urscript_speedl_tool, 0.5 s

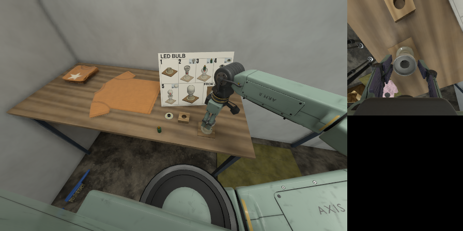R 177 455 335, 0 100 0, 62 0 79, 63. Base. Camera 541, 0 78 63, 100 0 0

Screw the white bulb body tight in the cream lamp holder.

speedl(in_tool([0.000, 0.000, 0.003, -0.01, -0.01, -0.87]), a=5)
rq_move(122)
set_base([0.000, 0.000, 0.000])
